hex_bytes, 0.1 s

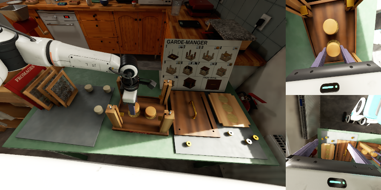R 421 206 74, 0 100 0, -99 0 10, 128. L -47 479 285, 0 100 0, -11 0 -99, 57. Base. Head 6 53. Camera 545, 0 80 61, 100 0 0

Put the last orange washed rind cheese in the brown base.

800800800800800800000801802853800800800926800800800800800
